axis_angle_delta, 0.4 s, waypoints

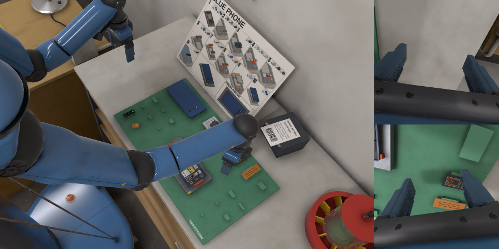R 573 -331 47, -1 0 -100, 93 37 -1, 76. L 520 216 132, 1 0 -100, 0 100 0, 94. Base. Camera 125 -563 1069, 35 36 -86, 78 -63 6

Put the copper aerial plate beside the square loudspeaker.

right position: 4.1 -6.1 -0.7; rotation: 0.01 -0.01 -1.00 25.5
left position: 0.0 0.0 0.0
base: 0.0 0.0 0.0
